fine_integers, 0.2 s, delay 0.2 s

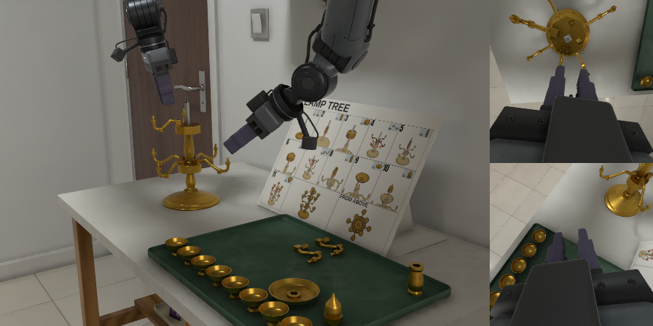R 284 -107 217, -22 76 -61, 92 38 14, 22. L 365 194 272, 18 -10 -98, -47 -88 0, 21. Base. Camera -497 -855 450, 71 66 -25, 67 -74 -2
28384,-10689,21667,-12372,-19961,-7770,2164,36504,19446,27172,29835,-7517,3139,2103,0,0,0

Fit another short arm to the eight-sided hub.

28587,-14395,19166,-11119,-22587,-6496,2164,35021,19049,28225,30134,-6420,3291,2103,-1,-6,-1
